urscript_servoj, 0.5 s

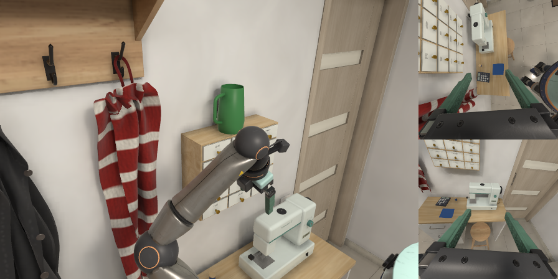R joints 80 105 -48 128 -59 50 -10, 394 -295 1281, 74 52 -43, 59 -81 4, 80. L joints 148 48 -85 89 -64 111 6, 366 236 1422, 47 -12 -87, -65 -72 -26, 80. Torso joints 407. Camera -251 285 1846, 91 11 -40, 13 -99 2
servoj([1.4006, 1.8355, -0.8338, 2.2296, -1.0246, 0.8655, -0.1788]) # right
rq_move(0) # right
servoj([2.5842, 0.8311, -1.4779, 1.5562, -1.1120, 1.9460, 0.0997]) # left
rq_move(0) # left
set_torso([0.407])

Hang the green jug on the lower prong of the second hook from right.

servoj([1.3930, 1.8530, -0.8585, 2.2434, -1.0210, 0.8352, -0.1997]) # right
servoj([2.5757, 0.8501, -1.4813, 1.5935, -1.1109, 1.9294, 0.1129]) # left
set_torso([0.450])
